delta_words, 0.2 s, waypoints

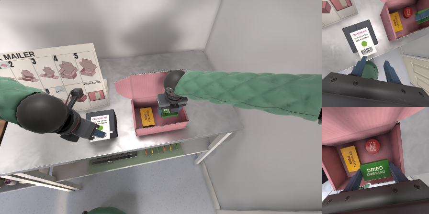R 71 589 366, -2 99 11, 98 0 21, 73. L -197 507 221, 20 96 22, 92 -10 -38, 50. Base. Camera 689, 5 84 55, 100 -6 0

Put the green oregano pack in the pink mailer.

R right 1 down 26 close 6 L up 1 tipaway 0 B500500500
